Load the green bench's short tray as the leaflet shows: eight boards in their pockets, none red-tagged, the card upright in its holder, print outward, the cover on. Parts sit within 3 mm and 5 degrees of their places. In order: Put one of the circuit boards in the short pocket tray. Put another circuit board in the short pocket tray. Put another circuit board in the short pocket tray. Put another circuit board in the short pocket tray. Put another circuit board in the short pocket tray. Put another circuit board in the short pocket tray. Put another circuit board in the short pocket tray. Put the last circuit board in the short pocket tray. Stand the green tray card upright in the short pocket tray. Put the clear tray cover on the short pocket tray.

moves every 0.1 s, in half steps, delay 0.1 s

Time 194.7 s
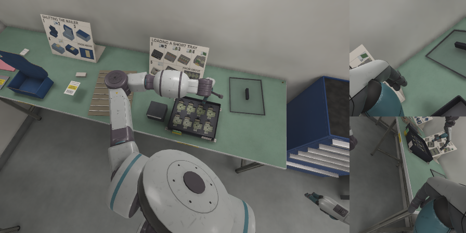C565 R682748239515598515431500572043t522514654i521601655m508555593e634643138 L551737400499600500466500406119t522511653i530372654m506370655e425682378

L565510515500532500500t500490500i500510500m500510500
L584512520500540500500t500490500i500509500m500510500e548504510
L594514523499544498500t500490500i500510500m500510500e555504510
L599514526499546498500t500489500i500510500m500511500e563506509
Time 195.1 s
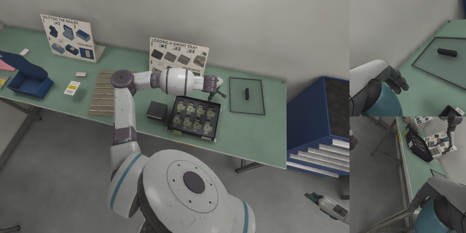C565 R682748239515598515431500572043t522514654i521601655m508555593e634643138 L564739403498600500445499416093t521497653i530386655m506382655e433683380

L598516524501546497500t500489500i500511500m500511500e567510508
L600516523501548497500t500489500i500510500m500511500e572510505
L598516524501548497500t500490500i500511500m500511500
L601514525501548497500t500491500i500511500m500511500
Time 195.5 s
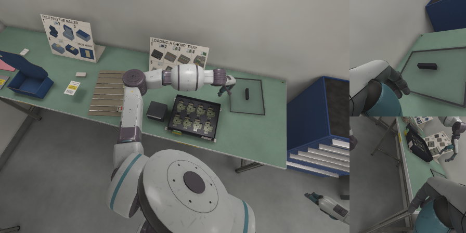C565 R682748239515598515431500572043t522514654i521601655m508555593e634643138 L584743408498600500421499438065t521484653i530400655m506396655e447684382

L599516526501548497500t500491500i500511500m500511500
L601514525499548498500t500491500i500506500m500511500
L601514525499546498500t500492500i500506500m500506500
L601516525501546497500t500498500m500505500
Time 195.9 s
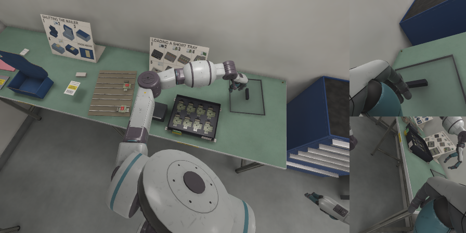C565 R682748239515598515431500572043t522514654i521601655m508555593e634643138 L603745413499600500406499467041t521473653i529412655m506411655e465688381

L599516526501546497500t500502500i500501500m500501500
L594520523501544497500t500498499i500503499m500503499
L586522520501540497500t500499500i500501500m500502500
L568528516502530499500i500501500m500501500
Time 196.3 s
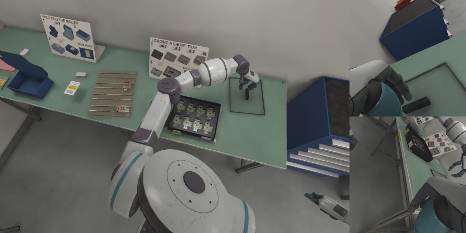C565 R682748239515598515431500572043t522514654i521601655m508555593e634643138 L623749418500600500400500498036t521471653i529415654m506414654e491693376

L551532511502520499500t500496500i500502500m500501500
L531534508t500499500i500499500
L517532505
L508524505
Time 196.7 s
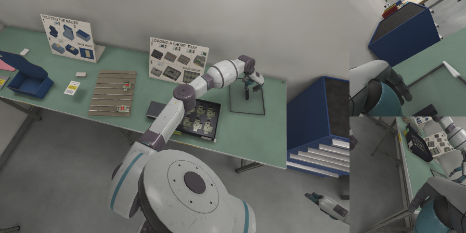C565 R682749239515598515431500572043t522514654i521601655m508555593e634643138 L632756420500600500401500510033t522469653i529416655m506415654e512696366

L505516502
L503508501
L500504500
hold
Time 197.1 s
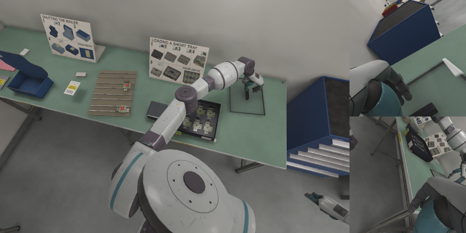C565 R682748239515598515431500572043t522514654i521601655m508555593e634643138 L633759421500600501400500510034t521469653i529415655m506415654e514697364

hold
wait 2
L499506498
L499512498e499498503
L497522497500502500500
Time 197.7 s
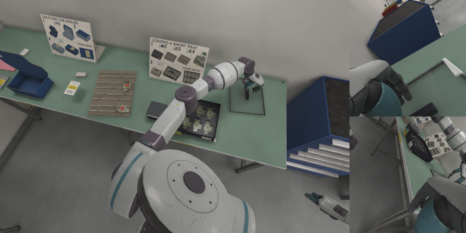C565 R682748239515598515431500572043t522514654i521601655m508555593e634643138 L633759420500600501400500510034t521469653i529415655m506415654e514697365

L497528499
L497536497
L499536496
L499530498
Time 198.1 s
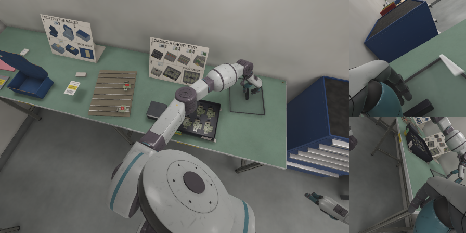C565 R682748239515598515431500572043t522514654i521601655m508555593e634643138 L632764420500600501401500511034t521469653i529415655m506415654e514699364

L499524498
L500516500
L500510500
hold
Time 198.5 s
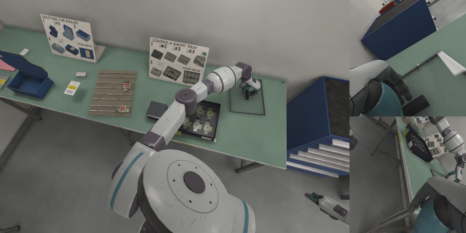C565 R682748239515598515431500572043t522514654i521601655m508555593e634643138 L632769420500600501401500511034t521469653i529415655m506415654e514702363

hold
Lt500497500i500504500m500503500
Lt500496500i500505500m500505500
Lt500496500i500506500m500505500
